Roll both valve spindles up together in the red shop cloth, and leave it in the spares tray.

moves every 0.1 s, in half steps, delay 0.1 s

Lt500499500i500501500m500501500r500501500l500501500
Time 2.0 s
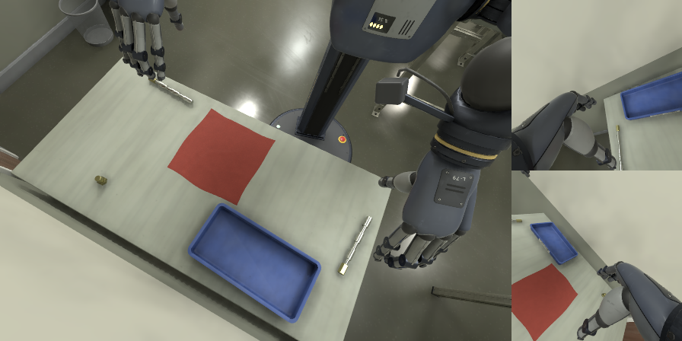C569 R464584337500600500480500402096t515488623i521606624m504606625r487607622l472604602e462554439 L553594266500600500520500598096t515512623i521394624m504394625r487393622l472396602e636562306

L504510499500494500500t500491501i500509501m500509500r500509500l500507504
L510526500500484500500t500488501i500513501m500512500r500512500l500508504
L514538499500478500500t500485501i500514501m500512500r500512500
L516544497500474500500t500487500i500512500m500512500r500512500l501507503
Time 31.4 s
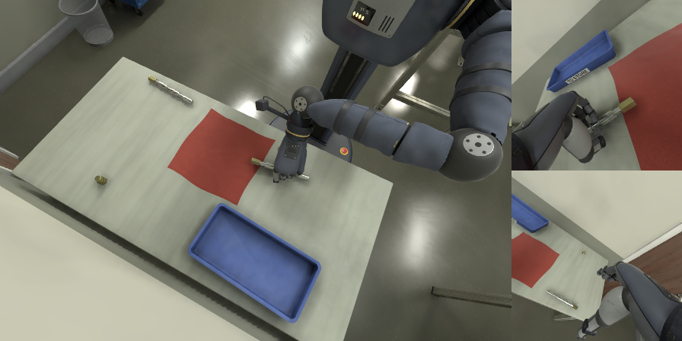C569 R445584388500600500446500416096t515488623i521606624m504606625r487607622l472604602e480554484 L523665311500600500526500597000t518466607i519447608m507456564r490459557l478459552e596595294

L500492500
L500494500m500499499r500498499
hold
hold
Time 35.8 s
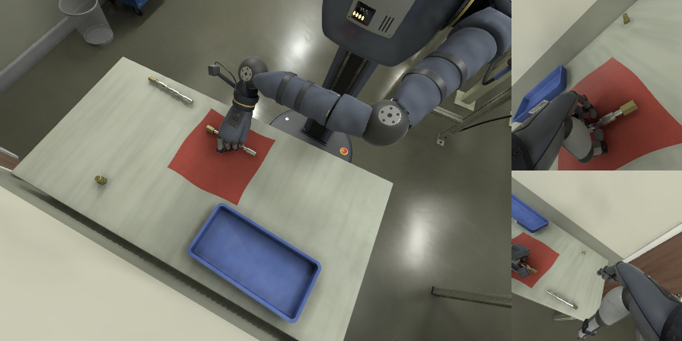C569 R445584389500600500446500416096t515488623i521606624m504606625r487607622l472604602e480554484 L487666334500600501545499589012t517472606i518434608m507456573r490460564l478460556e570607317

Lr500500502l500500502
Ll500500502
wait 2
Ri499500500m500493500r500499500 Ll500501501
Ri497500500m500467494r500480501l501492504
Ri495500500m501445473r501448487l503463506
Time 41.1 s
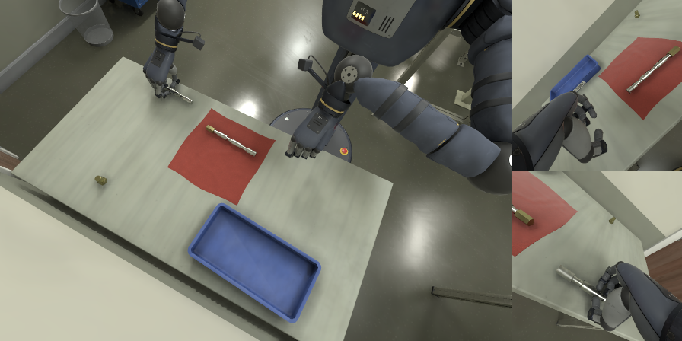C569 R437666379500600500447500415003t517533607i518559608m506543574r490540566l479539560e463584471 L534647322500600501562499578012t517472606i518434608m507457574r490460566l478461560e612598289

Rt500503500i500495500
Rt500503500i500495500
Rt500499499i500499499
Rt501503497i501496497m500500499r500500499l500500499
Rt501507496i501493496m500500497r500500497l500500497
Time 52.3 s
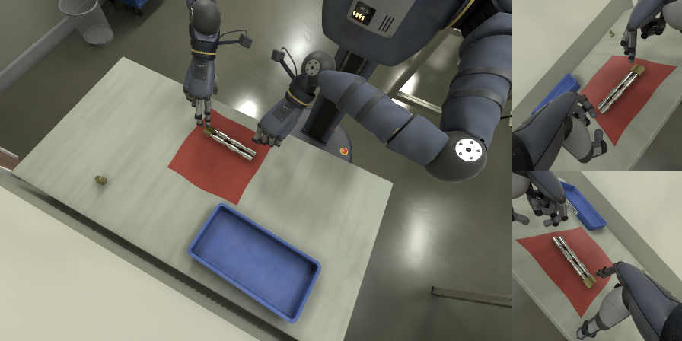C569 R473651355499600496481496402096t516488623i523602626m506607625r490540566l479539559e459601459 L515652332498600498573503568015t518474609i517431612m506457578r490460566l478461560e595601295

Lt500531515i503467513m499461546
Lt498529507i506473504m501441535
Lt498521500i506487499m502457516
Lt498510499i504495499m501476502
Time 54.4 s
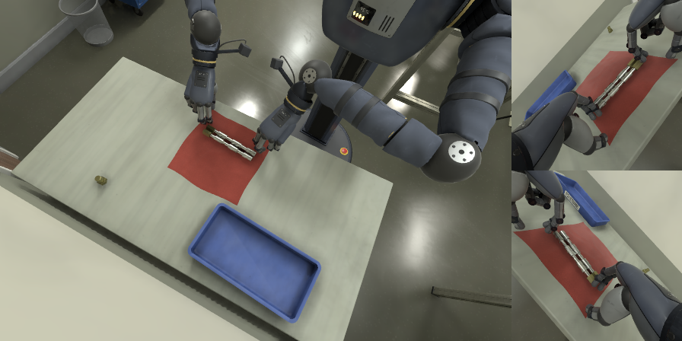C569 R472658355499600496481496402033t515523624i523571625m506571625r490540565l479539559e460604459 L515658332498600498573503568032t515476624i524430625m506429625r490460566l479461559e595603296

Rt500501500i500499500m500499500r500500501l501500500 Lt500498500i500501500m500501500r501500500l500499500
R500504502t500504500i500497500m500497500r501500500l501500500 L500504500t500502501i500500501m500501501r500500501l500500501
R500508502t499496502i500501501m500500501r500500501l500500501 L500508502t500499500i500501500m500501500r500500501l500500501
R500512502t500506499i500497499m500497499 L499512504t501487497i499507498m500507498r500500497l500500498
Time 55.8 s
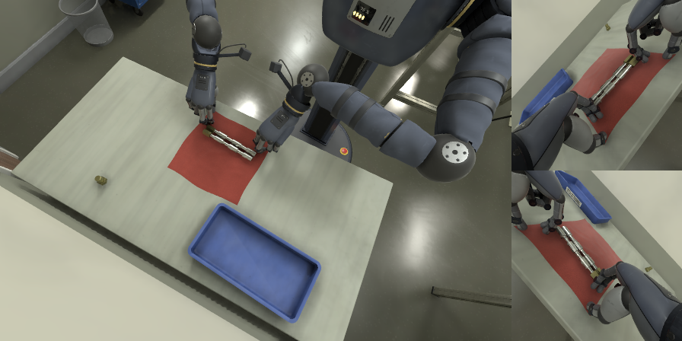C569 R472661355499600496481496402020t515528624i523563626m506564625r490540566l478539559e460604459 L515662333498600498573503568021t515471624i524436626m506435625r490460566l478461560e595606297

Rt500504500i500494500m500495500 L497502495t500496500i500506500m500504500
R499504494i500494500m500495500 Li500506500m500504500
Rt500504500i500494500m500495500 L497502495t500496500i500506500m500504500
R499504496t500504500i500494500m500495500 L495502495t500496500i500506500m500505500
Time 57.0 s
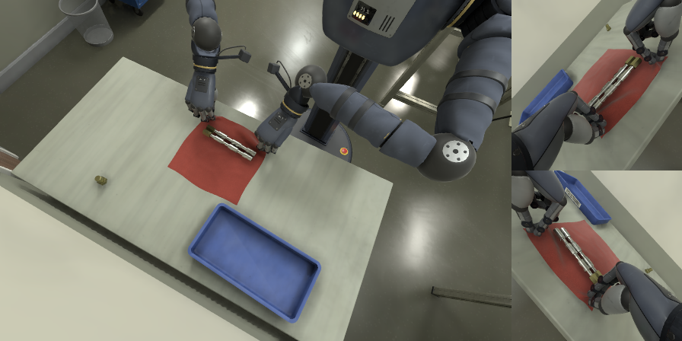C569 R472661353499600496481496402000t515537626i524547625m507550627r490540566l478539559e460606457 L513661331498600498573503568000t515461626i525452625m506451626r490460566l478461560e594605297

Rt501516495i498496499m499491496r500500497l501500497 Lt501493497i498503499m500503498
Rm499492496 Lt501487496i498505498m499505497r500500498l501500498
Rr500500497l501500497 Lt502484495i497506498m499506497r500500497
Rr500500497 Lr500500497l501500497
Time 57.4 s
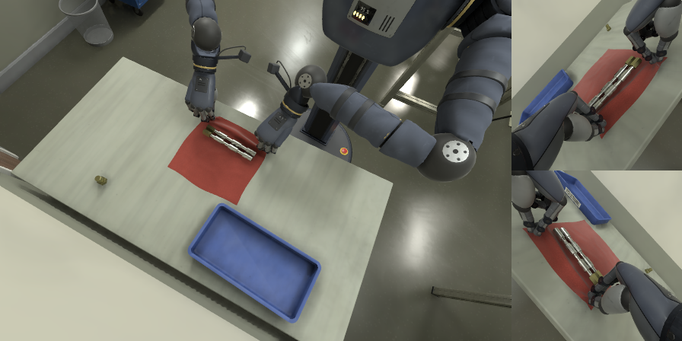C569 R472661353499600496481496402000t515539625i522546624m507549627r490540563l479539557e460606457 L513661331498600498573503568000t515458625i524453625m506453625r490460565l479461559e594605297

Ri500497499l500500498 Lr500500497
Rr500500497l500500498 Lr500500497l501500498
Rl500500498 Lr500500497l500500498
Rt501515495i499496499r500501497l500501498 Lr500500497l500500498
Rl500501498 Ll500500498
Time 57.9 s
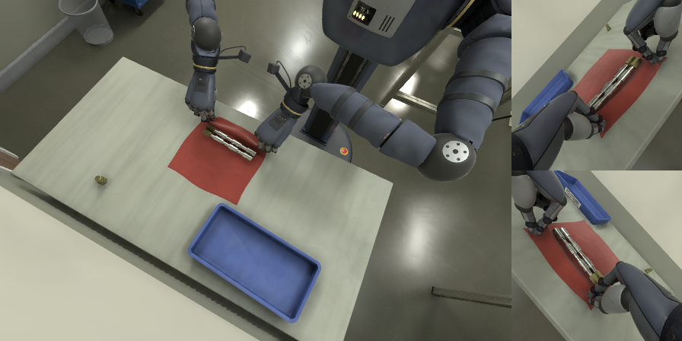C569 R472661353499600496481496402000t515539626i524546624m507549627r490540558l479540553e460606457 L513661331498600498573503568000t515458626i524452625m506453626r490460560l479460555e594605297

Lr500499497l500499498
Rr500501499l500501499 Ll500499498
Ll500499498
Rr500501499l500501499 Lr499499499
Rr499501499 Ll500499499
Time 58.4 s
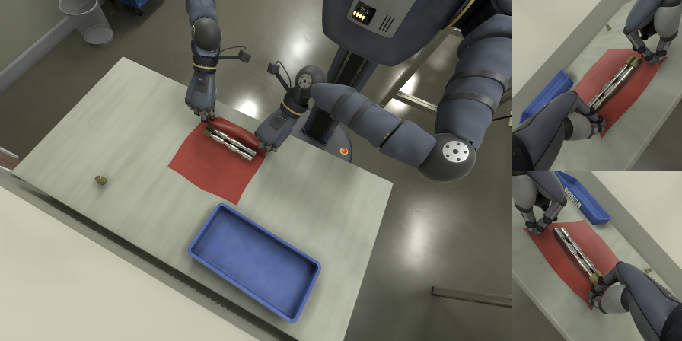C569 R472661353499600496481496402000t515539626i524546624m507549627r490542556l478542551e460606457 L513661331498600498573503568000t515458626i524452625m506453626r490459557l478459551e594605297

Lr500499499
R500504500r500501499 L500502498r500498499
R500500500 L500498498
R500494500r500501500 L500492498
R500488500 L500486498
R500486502 L500484502
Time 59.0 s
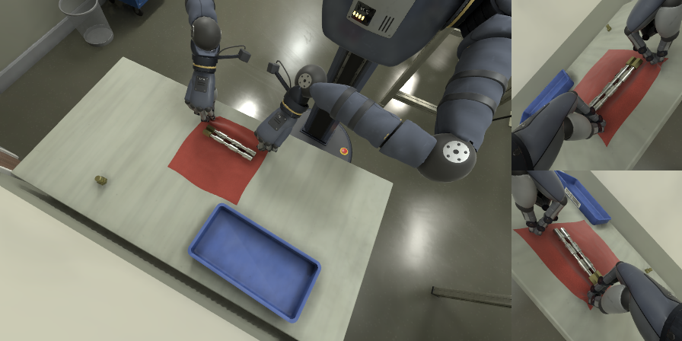C569 R472660353499600497481496402000t516539626i524546624m507550627r490543556l478542551e460606457 L513660331498600498573503568000t515458626i524452625m506453626r490457556l478458551e594604297

R500486500 L502486502
R500488498 L500488500
Lt500499499i500498501m500497500r500501503l501501502
Lr500502506l501502505
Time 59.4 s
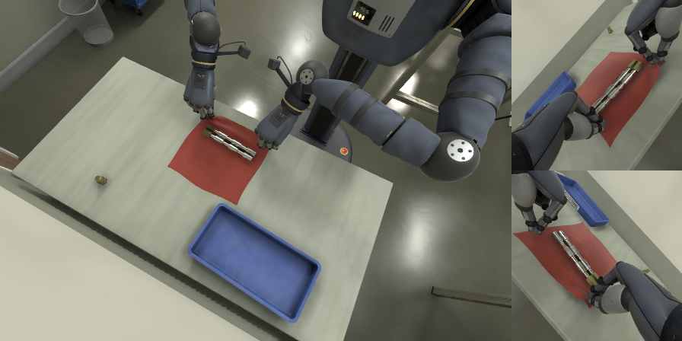C569 R472658353499600496481496402000t516539626i524546624m507550627r490543556l478542551e460605457 L513658331498600498573503568000t515458626i524452625m506452626r490457557l478459552e594603296

Lr500502507l501502506
Lt500497499r500501505l500501505
Lt500495498i500501499m500501499r500500503
hold
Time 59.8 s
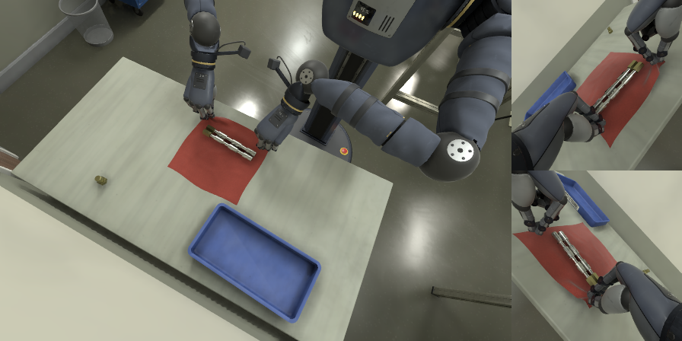C569 R472658353499600496481496402000t516539626i524546624m507550627r490543556l478542551e460605457 L513658331498600498573503568000t515458625i524451625m506450625r490459564l479461558e594603296

Lt501494498
Lm500501499l501500499
Lr500500499
Ll500500499
Lt501493498
Lr500500499l500500499
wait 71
L505504503
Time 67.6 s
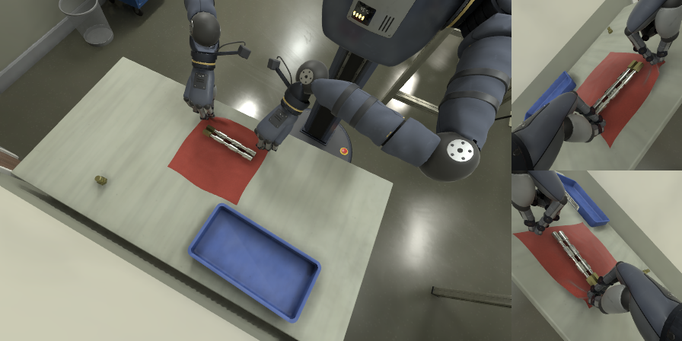C569 R472658353499600496481496402000t516539625i524546624m507549627r490543556l478542551e460605457 L513658331498600498573503568000t515458625i524451625m506450625r490459563l479461557e594603296

L507510505502500498500t501497499i501495501m500498500
L505512503t500508500i501490502m501489501r500500502l500500502
L502512502t500517500i502481501m501482501
L502510502t500518500i501480501m500482501r500500502
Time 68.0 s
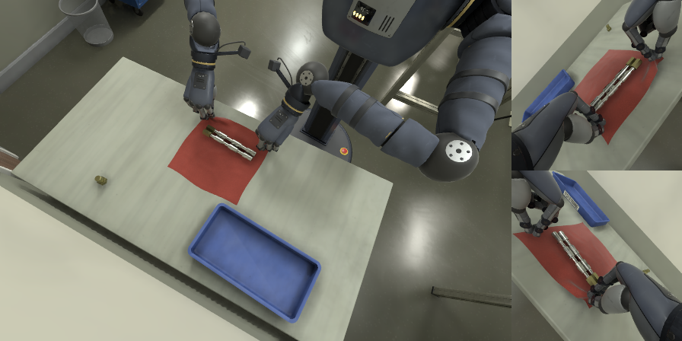C569 R472658353499600496481496402000t516539625i524546624m507549627r490543556l478542551e460605457 L514660332499600499573502568008t515465625i524443627m507440625r490459564l478461558e594604297

L502508502t500513500i499486499r500500502l500500501e503516503
L500508502i499493499e502512502
Re498494500 L500506500i499497499
hold
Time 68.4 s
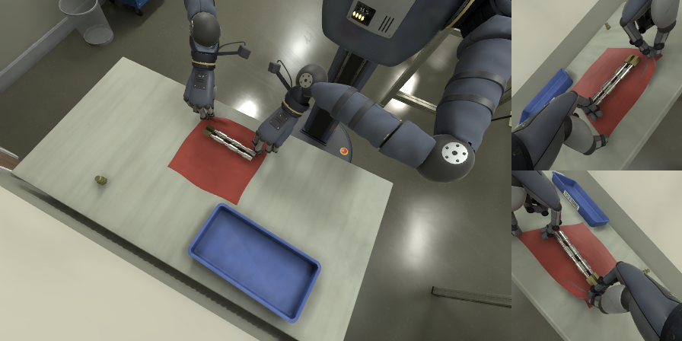C569 R472658353499600497481496402000t516539625i524546624m507549627r490543556l478542551e459605457 L514661332499600499573502568033t515477625i524429626m506429626r490459566l478461559e595606297

R500498500 L500502500
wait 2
Lt501494500i500505500m500505500
Lt500493500i500506500m500506500
Li500506500m500506500
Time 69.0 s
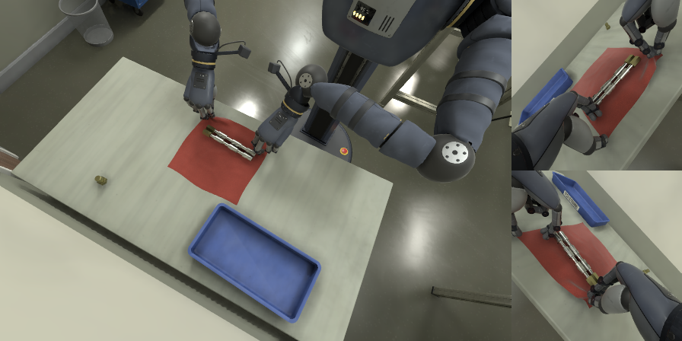C569 R472658353499600496481496402000t516539625i524546624m507549627r490543556l478542551e459604457 L514661332499600499573502568029t515475625i524431626m506432626r490459566l478461559e595606297

Lt500494500i500506500m500506500
Lt500495500i500506500m500506500
L500502498t500495500i500506500m500506500
Lt500494499i500506499m500506499
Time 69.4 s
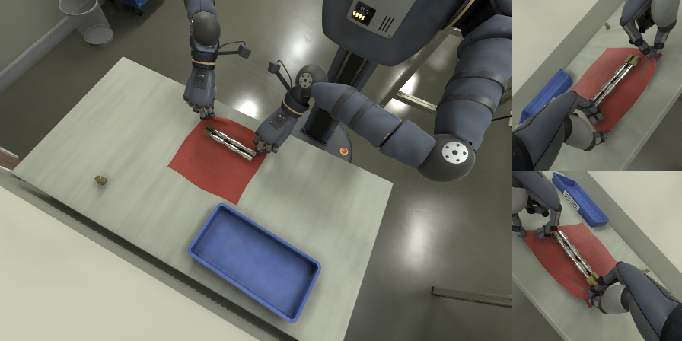C569 R472658353499600496481496402000t516539625i524546624m507549627r490543556l478542551e459604457 L514661332499600499573502568014t515468625i524439626m506439626r490459566l478461559e595606297

L497504497t500494499i500506499m500506499
L497504497t500495500i500506500m500506500
L497502497m500505500
L497502497t500496500i500505500m500505500
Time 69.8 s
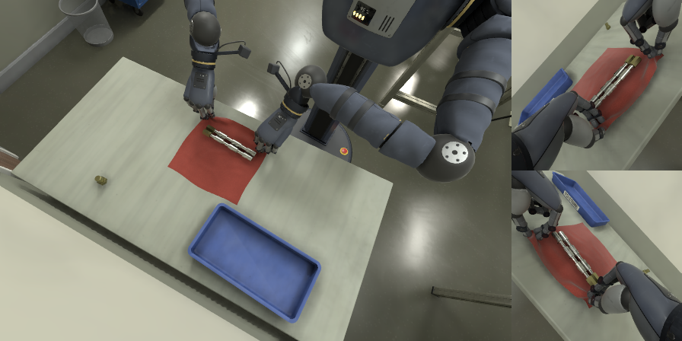C569 R472658353499600496481496402000t516539625i524546624m507549627r490543556l478542551e459604457 L513662331499600499573502568002t515463625i524446626m506446626r490459566l478461559e595606297

L497502495t500494500i500506499m500506500
L497502495t500494500i500506499m500505500
L497504495t500493499
L497504497t501492497i499503499m500503498
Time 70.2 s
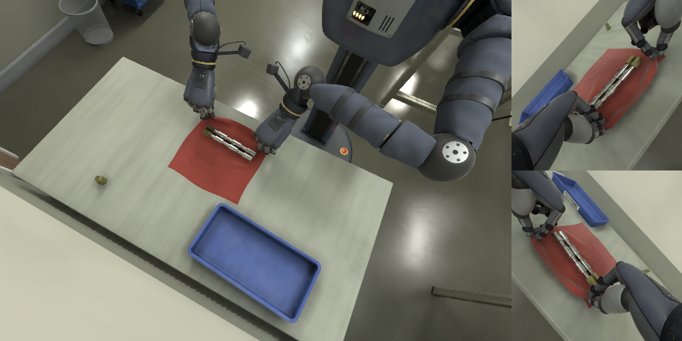C569 R472658353499600496481496402000t516539625i524546624m507549627r490543556l478542551e459604457 L513661331499600499573502568000t515462626i525450626m506451626r490459566l478461559e594605297

L497504497t501487496i498505498m500505497r500500498l501500498
Lt501483494i497507497m499507496r500500497
Ll501499497
Lr500500497
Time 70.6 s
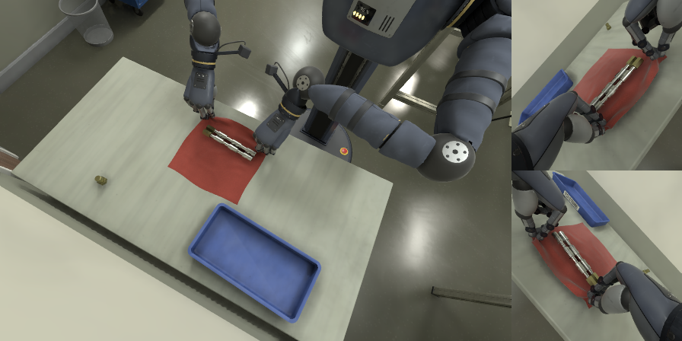C569 R472658353499600496481496402000t516539625i524546624m507549627r490543556l478542551e459604457 L512662330499600499573502568000t514460625i524450626m506454625r490459564l479461557e594605297

Lr500500497l500500498
Lr500500497l500500498
L500502498502500500500r500500497l500500498
R497498497505500497500 L500496498504500499500l500499498
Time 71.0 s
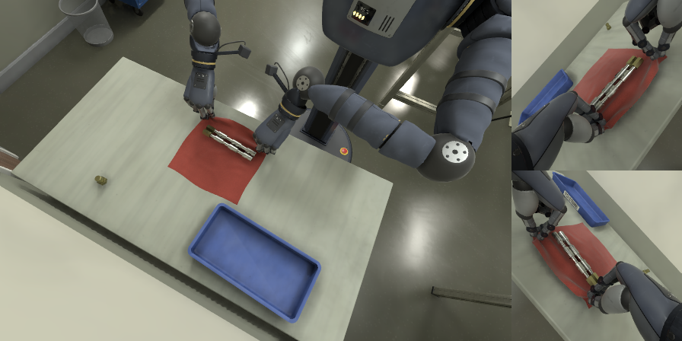C569 R472658353499600496481496402000t516539625i524546624m507549627r490543556l478542551e459604457 L512662330499600499573501568000t514459625i524450626m506455624r490459560l479460554e594605297

R494496493511500493500 L497488497505498497500r500499497l500499498
R493496489513500493500 L497482495507500496500l500499498
R493496489515500493500 L496480493509500496500l500499498
R493494489517500492500 L495482489511500493500r499499498
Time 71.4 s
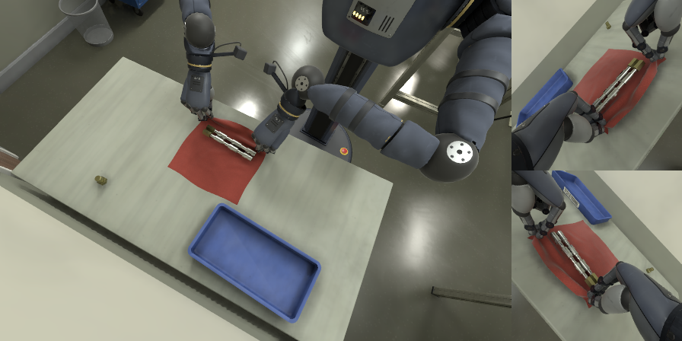C569 R471657352505600506481506402000t516539625i524546624m507550627r490543556l478542551e458607452 L512658329502600505573495569000t515459625i524450626m506454624r490459557l478459552e595603296

R495494489516500490500 L495482489514500491500
R493494487516500490500 L495484487516500490500r499499499
R491496488517500492500 L493486485519500492500
R493496487517500492500 L492490483520500489500r500499500
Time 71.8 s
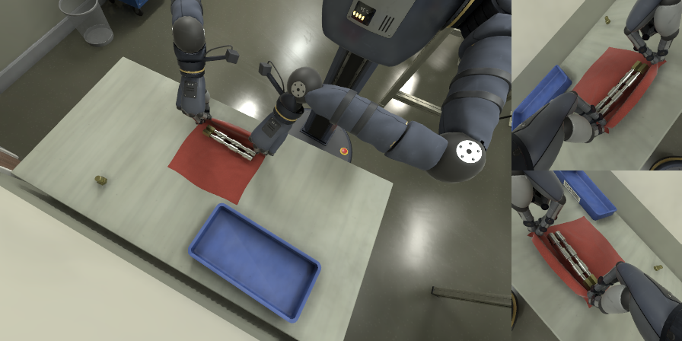C569 R469656350511598518482520404000t516539625i524546624m507550627r490543556l478542551e457610443 L511655327509598517572482567000t515459625i524450626m506454625r490458556l478458551e596601295

R495494489517500492500 L492494481520500489500
R496494491515500493500 L490496484520500489500
R496496493511500493500 L493496485516500490500
R497498497 L496496491509500496500
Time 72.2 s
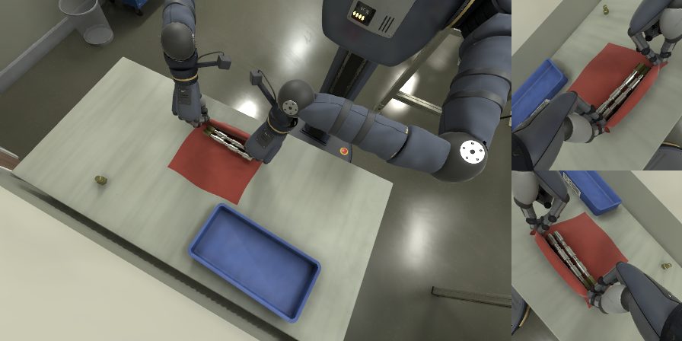C569 R469655348517594529484531406000t516539625i524547624m507550627r490543556l478542551e457612436 L509654324516594531570467563000t515459625i524450626m506454625r490457556l478458551e595601295

R500500498502500500500 L500498498504500499500
hold
hold
hold
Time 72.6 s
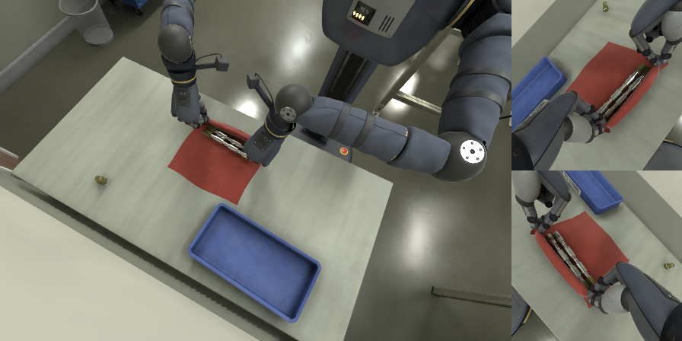C569 R469655348517594529484532407000t516539625i524547624m507550627r490543556l478542551e457612435 L509653324517593532570466563000t515459625i524450626m506454625r490457556l478458551e595601295

hold
hold
hold
hold
hold
hold
hold
hold
hold
hold
hold
hold
R500498500
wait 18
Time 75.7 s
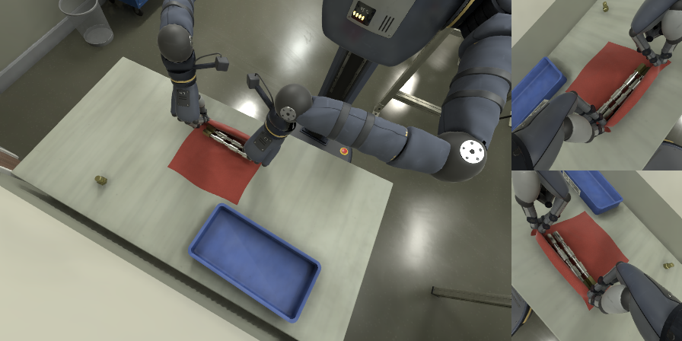C569 R468654348517594529484532407000t516539625i524547624m507550627r490543556l478542551e457612435 L509653324517593532570466563000t515459625i524450626m506454625r490457556l478458551e595601295

hold
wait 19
R497500497 L499502494
R494500491 L497502488
R491500486 L495502485
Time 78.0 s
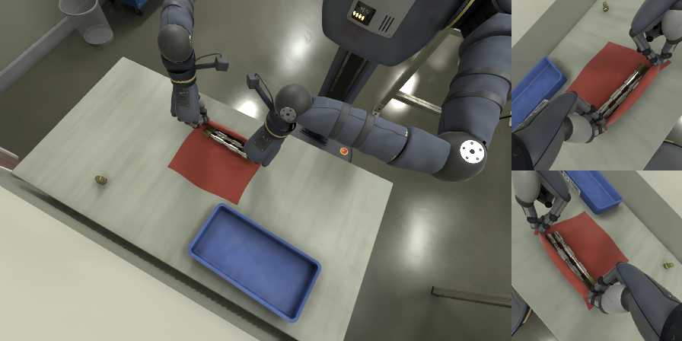C569 R468654347517594529484532407000t516539625i524547624m507550627r490543556l478542551e457612434 L509654323517593532570466563000t515459625i524449626m506454625r490457556l478458551e595601295

R488502484 L494502483
R488502484 L495502485
R488500484 L495504485
R490500484 L492504483
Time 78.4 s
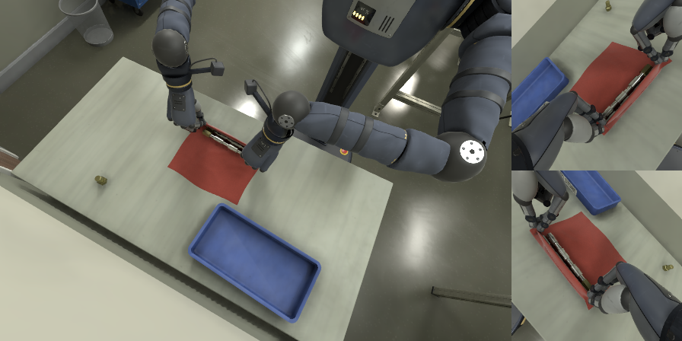C569 R466655344517594530484532407000t516540625i524547624m507550627r490543556l478542551e457613431 L508654319517593532570466563000t515459625i524449626m506454625r490457556l478458551e595601296

R490502484 L492504483
R488502484498500500500 L492504483498500500500
R488502482 L492504483496500501500
R490502484497500503500 L492504483
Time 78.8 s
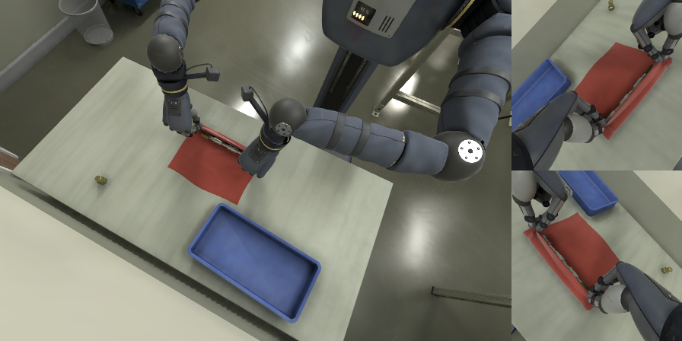C569 R463655340518594529484532407000t516540625i524546624m507550627r490543556l478542551e457614427 L506655316517593532570466563000t515459625i524449626m506454625r490457556l478458551e594601296

R491502486497500503500 L493504485497500503500
R493502487 L493504487
R495502487498500500500 L493504489498500500500
R496502493
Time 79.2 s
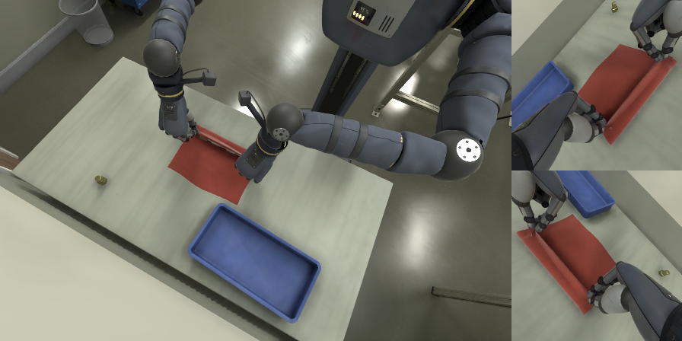C569 R462656337516595527484530406000t516540625i524546624m507550627r490543556l478542551e458614425 L504656313516594530570468564000t515459625i524449626m506454625r490457556l478458551e593601296

R498502498 L500500498
hold
hold
hold
hold
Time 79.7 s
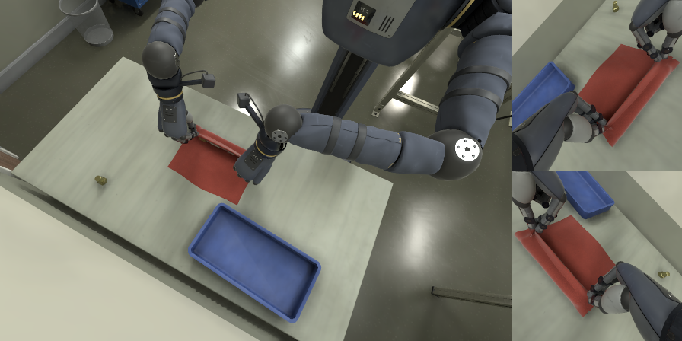C569 R461656336516595527484529406000t516540625i524547624m507550627r490543556l478542551e458614425 L504656312516594529570468564000t515459625i524449626m506454625r490457556l478458551e593601296

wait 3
R497500495495500503500 L499502496495500503500
R496502491491500506500 L496504493491500506500
R494504491489500507500 L496504491489500507500
R494506493487500507500 L498506490487500507500
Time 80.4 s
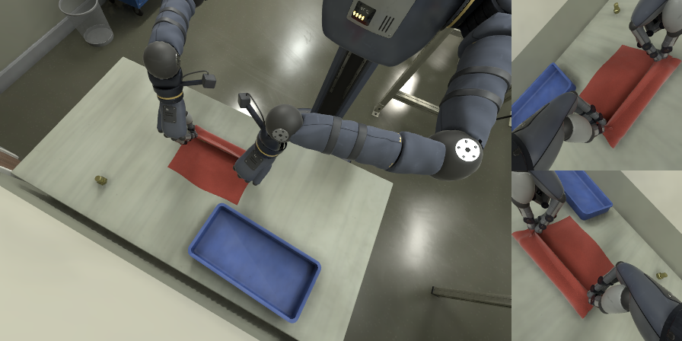C569 R460657335514596523483525405000t516540625i524547624m507550627r490543556l478542551e458615426 L503657311513596525571473565000t515459625i524449626m506454625r490457556l478458551e594601296

R497508497485500507500 L501508494485500507500
R500510500483500508500 L502508500483500508500
R501510504484500510500 L503508503484500510500
R503510505484500510500 L506510507484500510500
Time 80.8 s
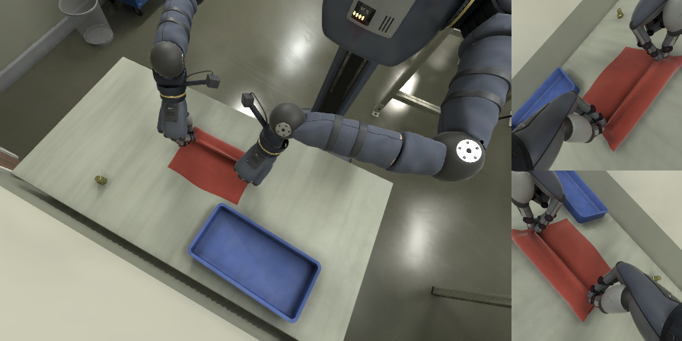C569 R460659334508599512482513403000t516540625i524546624m507550627r490543556l478542551e458616432 L502659310507599514572485568000t515458625i524449626m506454625r490457556l478458551e595601296

R504510507486500509500 L508510508485500507500
R506508507487500507500 L506506509489500507500
R503506505 L501502506493500504500
R502504502498500500500
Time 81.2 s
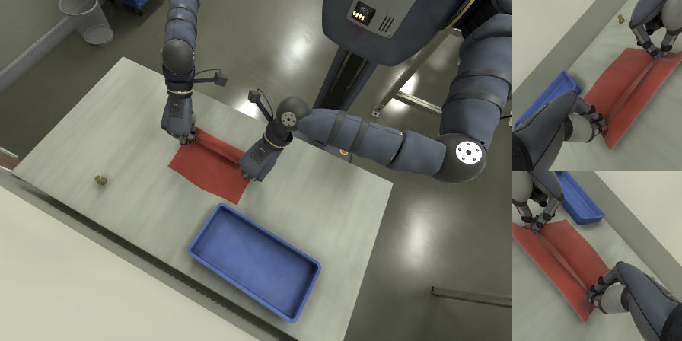C569 R460660335502600501481502402000t516540625i524547624m507550627r490543556l478542551e459616438 L504660311502600504573496568000t516457625i524451625m506454625r490457556l478458551e596602295

L500500500500500500500
hold
Li498506498m500504498
R500498500t500508497i500502500m499498497r500499502l500499501 L500498500t500494497i499501499m500498499r500501502l500501501
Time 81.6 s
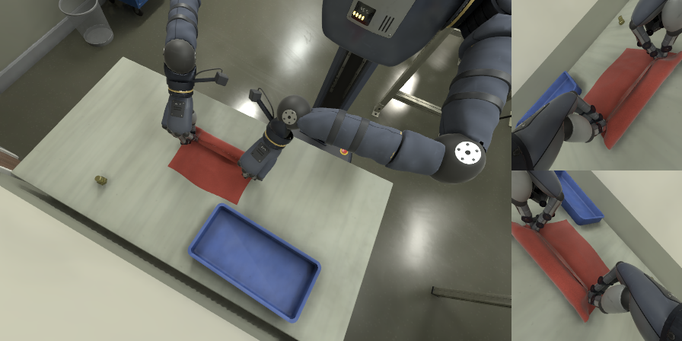C569 R460660335502600501481501402000t516540625i524547624m507550627r490543556l478542551e459616438 L503660311502600504573496569000t516457625i524451625m506454625r490457556l478458551e596602295

R500496500t499496499i500511502m499509499r500499503l501498505 L500496498t500506499i501491501m501488500r500502506l501501503
R500494498t499487499i500518501m499516500r500498508l501498507 L497492497t499515500i500486500m501481501l501502507
R497490497t499485500i501516501m499515499r500498507l501499506 L499490494t500514500i502484500m500484501r500501507l500501504
R495482495t500490500i500511500 L498484492i500488500m500490501
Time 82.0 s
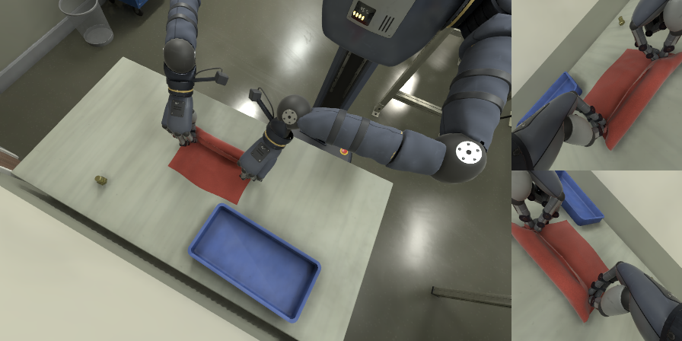C569 R460660334502600501481502402013t515533624i524560626m506561626r490541562l479539556e459616437 L503659310502600504573496568011t515467624i524443627m507439625r490459562l479460556e596601295

R495476495m500503499r500500502l500500502 L500478492t500504500i500493499r500501503l500500502
R493472495i499502500r500500502e493484495 L500474492
R493470497 L501472494r500500501
R498474500498502500500 L509470496l501500501e509490494
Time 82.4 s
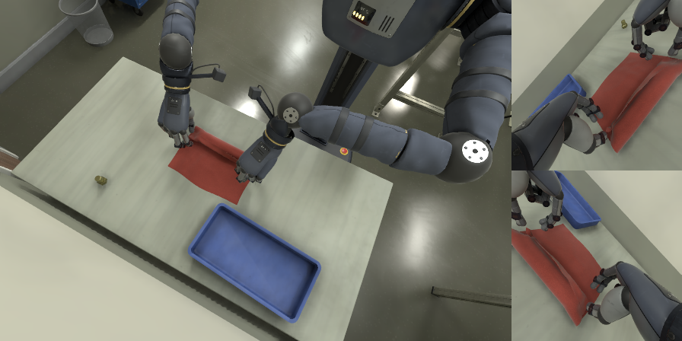C569 R459654333502600501481502402026t515526624i524567626m506567625r490540566l478539559e458613436 L503655309502600504573496569025t515473624i524433625m507433626r490460566l478460558e597598294

R507480505494506501500 L526472498498498500500e522492489
R530484516487514505500 L556472504497496503500e543492482
R555486525481520508500 L584472508496496501500l500501501
R568490530477522509500 L593478512496496501500
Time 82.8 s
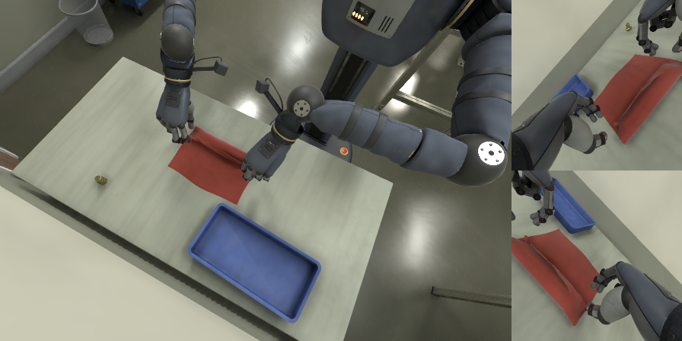C569 R462650335499600494474494404026t515526624i523567626m506567625r490540566l478539559e458612442 L511648309501600502571498570025t515473624i524433625m507433626r490460566l479460559e606596291

R572494529477520509500 L591486513498496500500
R569500526477516509500 L581490515
R564504523479514509500 L573492517500496498500
R564506521481514508500 L567496518
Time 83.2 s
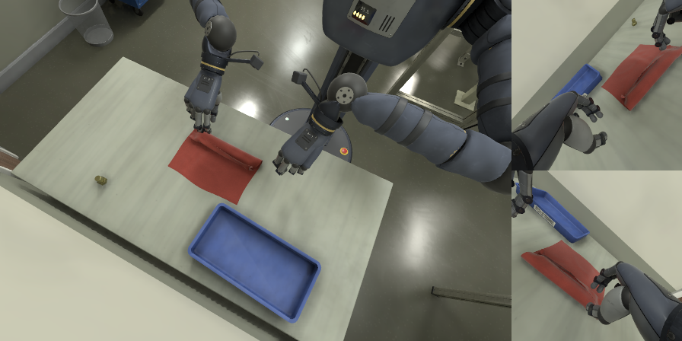C569 R477649341490597478462476411026t515526624i523567626m506567625r490540566l478539559e461616449 L530645312500600500570500572025t515473624i524433625m507433626r490460566l479461560e619595287

R566506518483512508500 L564500521
R565508516483510508500 L560502522502498500500
R558508514486508509500 L551500519
R537506508491504506500 L529500512500498498500
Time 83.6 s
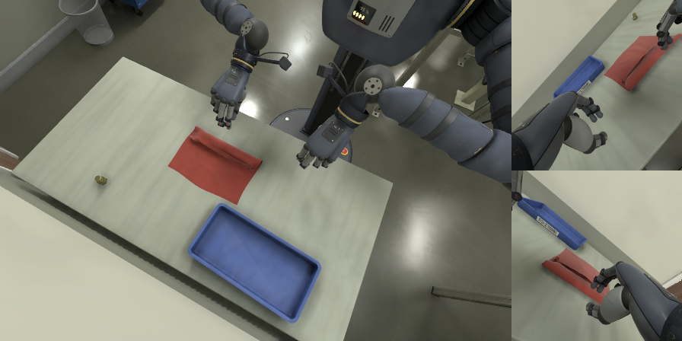C569 R491651345483592466456462418026t515526624i523567626m506567625r490540566l478539559e467628449 L544645316499600500568500573025t515473624i524433625m507433626r490460566l479461560e629595287

L509500504
R498502500
L498500500
Rt500501500
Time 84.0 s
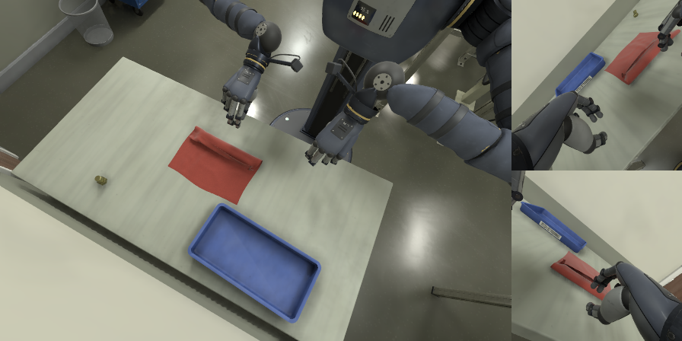C569 R494651345480591464456459420026t515526624i523567626m506567625r490540566l478539559e468629449 L546645317500600500568500574025t515473624i524433625m507433626r490460566l479461560e629595287

Rt515505500i501512501m500505502r500500501
Rt539524492i503539497m500522505r500498514l500499506
Rt549543477i503562482m500556498r497523546l497508530
Rt534556462i502557473m499567484r493575547l487543544
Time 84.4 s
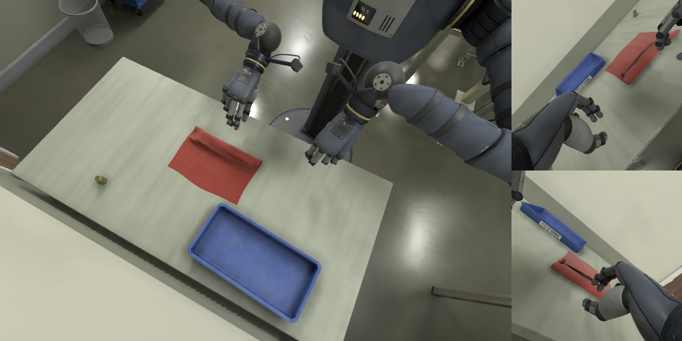C569 R494651345480591464456459420034t545540622i526595626m506583630r490538577l479538564e468629449 L546645317500600500568500574025t515473624i524433625m507433626r490460566l479461560e629595287

Rt501556456i500531480m498556474r493603511l480575523
Rt492534471i499511490m498529480l482569497
Rt487517486i500507493r499533480l495540481
Rt493506496m500505495r500509492l501511491
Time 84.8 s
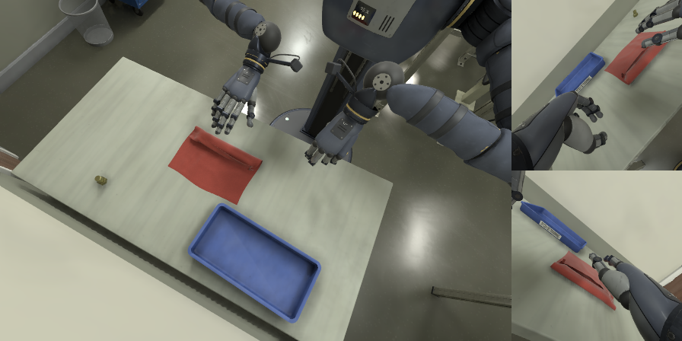C569 R494651345480591464456459420029t562600575i526639602m504649606r483640602l458614594e468629449 L546645317500600500568500574025t515473624i524433625m507433626r490460566l479461560e629595287

Rt513489505r500503497l503503498
Rt523484503l500504496
Rt524485497m500501499
Rt524486490l499503497
